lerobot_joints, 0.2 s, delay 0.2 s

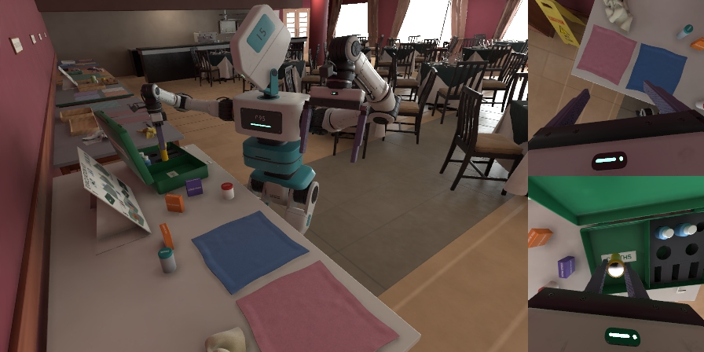R joints 101 95 -75 116 101 -113 60, 302 -464 993, 1 0 -100, -61 -79 -1, 39. L joints 129 57 -87 78 -83 113 -157, 486 400 1188, 31 0 -95, 0 -100 0, 128. Torso joints 301. Base. Camera 1168 597 1500, -76 -44 -48, -48 87 -3
{"right_j1.pos": 100.7, "right_j2.pos": 95.2, "right_j3.pos": -75.1, "right_j4.pos": 115.6, "right_j5.pos": 100.9, "right_j6.pos": -112.9, "right_j7.pos": 60.0, "right_grip.pos": 30, "left_j1.pos": 128.8, "left_j2.pos": 57.0, "left_j3.pos": -87.0, "left_j4.pos": 78.3, "left_j5.pos": -82.6, "left_j6.pos": 112.5, "left_j7.pos": -156.9, "left_grip.pos": 100, "t1.pos": 301.5, "forward.pos": 0.0, "left.pos": 0.0, "turn_left.pos": 0.0}

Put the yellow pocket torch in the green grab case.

{"right_j1.pos": 98.3, "right_j2.pos": 101.8, "right_j3.pos": -73.3, "right_j4.pos": 104.0, "right_j5.pos": 94.6, "right_j6.pos": -114.4, "right_j7.pos": 46.6, "right_grip.pos": 26, "left_j1.pos": 128.8, "left_j2.pos": 56.9, "left_j3.pos": -87.0, "left_j4.pos": 78.3, "left_j5.pos": -82.6, "left_j6.pos": 112.5, "left_j7.pos": -156.8, "left_grip.pos": 100, "t1.pos": 301.5, "forward.pos": 0.0, "left.pos": 0.0, "turn_left.pos": 0.0}
